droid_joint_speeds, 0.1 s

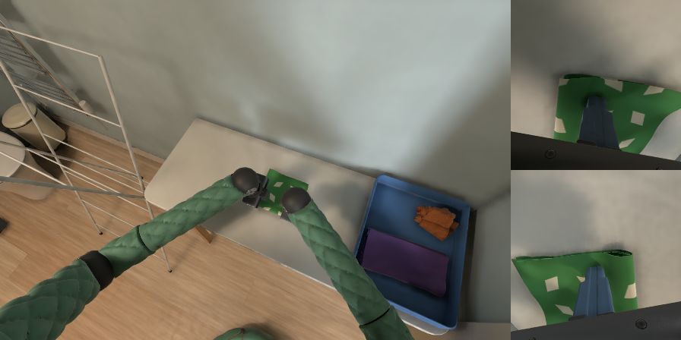R joints 31 17 -59 91 27 -79 -35, 712 62 18, 24 15 -96, -97 0 -24, 0. L joints 16 28 -35 99 30 -80 -55, 712 171 17, 24 -14 -96, 97 0 24, 0. Torso joints 933. Base. Camera 368 -44 953, 41 27 -87, 43 -90 -8

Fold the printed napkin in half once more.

[0.00, -0.01, 0.00, -0.02, 0.01, 0.00, -0.01, 1.00, 0.01, 0.00, 0.00, -0.01, 0.01, 0.00, -0.01, 1.00, -0.001, 0.000, 0.000, 0.00]
